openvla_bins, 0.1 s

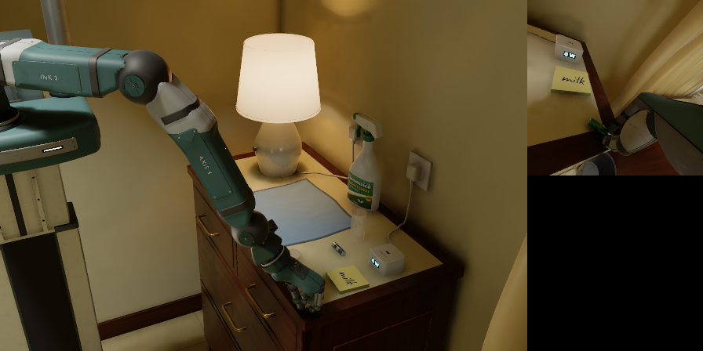R 94 285 1190, 5 80 60, 92 19 -33, 3, tips 15 34 125, 16 59 126, 6 44 70. Camera 828, -1 -88 -47

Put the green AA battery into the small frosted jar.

128 128 128 128 128 128 0 128 128 128 128 128 128 128 128 128
